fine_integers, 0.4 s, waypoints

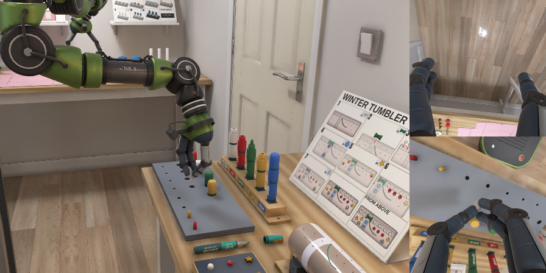R 406 -254 85, -4 10 -99, -38 92 10, 0, tips 0 -8 145, 12 9 147, -12 4 145. L 253 741 238, 0 0 -100, -100 0 0, 126, tips 0 75 145, 12 -74 147, -12 -74 147. Base. Camera 72 -1178 519, 34 88 -33, 93 -36 2
40603,-25448,8534,6006,-30583,-1596,0,0,-822,14485,1152,934,14715,-1151,356,14505,25323,74099,23812,22197,-22190,0,12610,0,7518,14543,1151,-7408,14653,-1152,-7408,14653,0,0,0

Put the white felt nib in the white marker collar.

52053,-15146,14350,5980,-30430,-1911,14,0,-519,14384,1151,198,14444,-1151,391,14481,25328,74106,23809,22196,-22189,0,12610,0,7519,14542,1151,-7410,14652,-1151,-7410,14652,19,6,-1
